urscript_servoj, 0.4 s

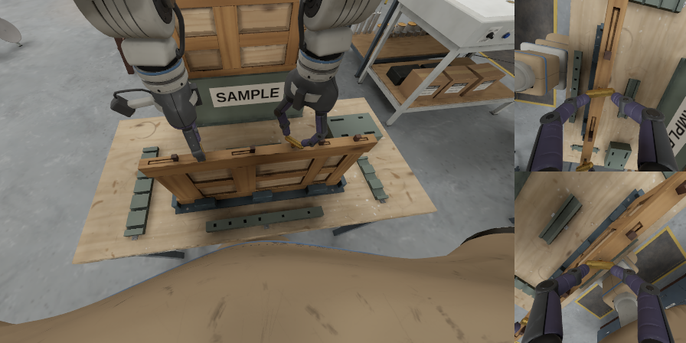R joints 140 11 -120 114 -53 37 -32, 345 -131 309, 0 0 -100, -72 -69 0, 32, tips 0 -25 146, 0 24 147. L joints 130 6 -105 105 -70 34 23, 346 87 310, -1 0 -100, 97 23 -1, 33, tips 0 25 146, 0 -24 147. Torso joints 518. Base. Camera 103 -9 610, 48 -7 -88, -13 -99 0
servoj([2.4513, 0.1958, -2.0928, 1.9834, -0.9320, 0.6373, -0.5597]) # right
rq_move(191) # right
set_thumb([0.000, -0.025, 0.146]) # right
set_index([0.000, 0.024, 0.147]) # right
servoj([2.2636, 0.1125, -1.8288, 1.8289, -1.2235, 0.5956, 0.3956]) # left
rq_move(189) # left
set_thumb([0.000, 0.025, 0.146]) # left
set_index([0.000, -0.024, 0.147]) # left
set_torso([0.518])
set_base([0.000, 0.000, 0.0000])

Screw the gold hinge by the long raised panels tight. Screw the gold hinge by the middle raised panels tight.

servoj([2.5192, 0.1522, -2.2124, 2.0034, -0.7707, 0.6418, -1.4617]) # right
servoj([2.2452, 0.1105, -1.8266, 1.8279, -1.2281, 0.5807, 1.3400]) # left
rq_move(188) # left
set_index([0.000, -0.024, 0.146]) # left
set_base([0.000, 0.000, 0.0002])
